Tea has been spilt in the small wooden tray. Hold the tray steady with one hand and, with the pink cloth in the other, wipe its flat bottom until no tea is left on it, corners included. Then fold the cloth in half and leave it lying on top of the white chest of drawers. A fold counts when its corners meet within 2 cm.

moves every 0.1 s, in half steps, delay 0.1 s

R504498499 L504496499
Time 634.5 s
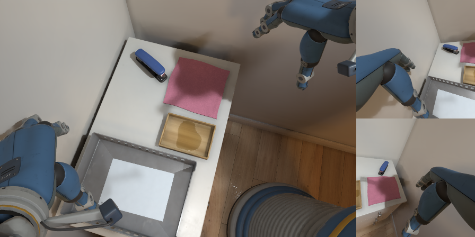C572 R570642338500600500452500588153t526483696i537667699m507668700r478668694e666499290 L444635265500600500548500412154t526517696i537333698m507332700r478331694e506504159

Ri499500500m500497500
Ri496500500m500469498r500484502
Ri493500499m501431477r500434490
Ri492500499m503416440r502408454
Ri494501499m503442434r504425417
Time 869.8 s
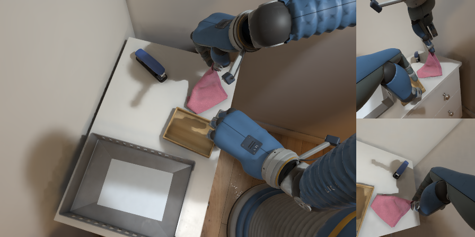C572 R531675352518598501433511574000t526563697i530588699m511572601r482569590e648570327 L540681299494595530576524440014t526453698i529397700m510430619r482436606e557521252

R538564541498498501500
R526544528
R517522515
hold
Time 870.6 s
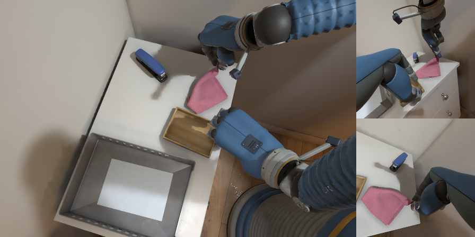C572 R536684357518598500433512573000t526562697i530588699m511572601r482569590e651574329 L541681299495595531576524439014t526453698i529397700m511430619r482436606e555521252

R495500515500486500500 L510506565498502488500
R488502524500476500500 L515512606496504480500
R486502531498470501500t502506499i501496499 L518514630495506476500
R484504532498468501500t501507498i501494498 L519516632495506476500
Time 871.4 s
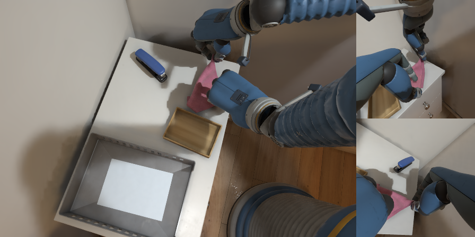C572 R532685366518598504416514552000t526563697i530588699m511572601r482569590e652581330 L547688331516596525576504435014t526453698i529397700m511430620r482436606e551526253

R502496499 L515544550
R503496497501500504500t501510497i501491497 L512538536
Rt501506498i501495498 L510524520
R504496499t501505499i501496499
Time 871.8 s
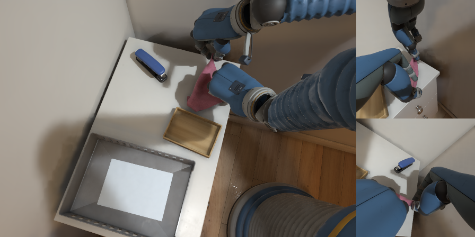C572 R532686366517598504415512551000t526563698i530588700m511572601r482569590e652581331 L549695338517595525576504435014t526453698i529397700m511430620r482436606e551532258

Rm500500501r500500501
L501498497
hold
hold
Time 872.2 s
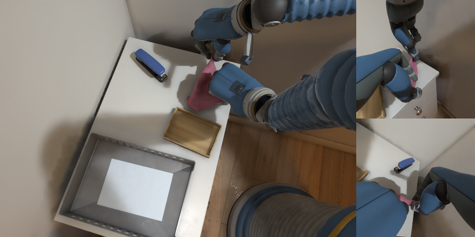C572 R532685366517599505415512552000t526563698i530589700m511572602r482569591e653581331 L549695339516595526576505435014t526453698i529397700m511430620r482436606e551534259

hold
R501496497
R500496496499500498500
hold
hold
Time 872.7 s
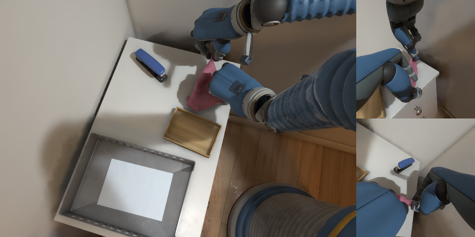C572 R532685366517598504415512552000t526563698i530589700m511572602r482569591e653581331 L549695339516595526576505435014t526453698i529397700m511430620r482436606e551534259

hold
L499506496
L498516494
L498520494
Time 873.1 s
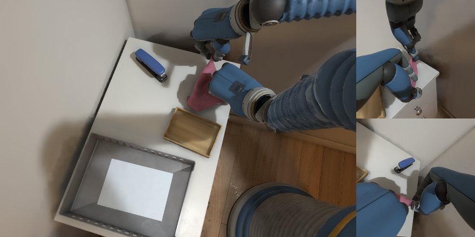C572 R531685366518598504415513551000t526563698i530589700m511572602r482569591e652581330 L548696339516595526576505435014t526453698i529397700m511430620r482436606e551535259

L498514494
L495506487
L493500477
R505496492 L490498468
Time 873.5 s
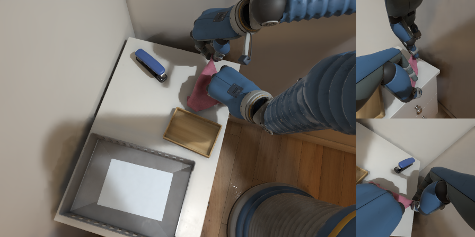C572 R531686366518598504415513551000t526563698i530589700m511572602r482569591e652581330 L548699338516595526576505435014t526453698i529397700m511430620r482436606e549537260

R506496487 L489498466
R506498483 L488498464
R506498483 L487498466
R506498483t501507498i501494498 L489498466
